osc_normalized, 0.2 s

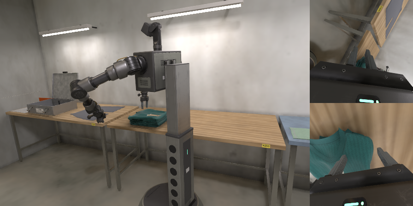R 566 -382 116, -3 12 -99, 21 -97 -12, 91. L 560 182 134, 53 -59 -61, 40 -46 79, 23. Base. Camera -857 1181 646, 62 -76 -23, -78 -62 -6

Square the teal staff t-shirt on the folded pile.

[-0.006, 0.001, -0.026, 0.000, 0.000, 0.000, -0.65, 0.000, 0.000, 0.000, 0.000, 0.000, 0.000, 0.58, 0.000, 0.000, 0.000]
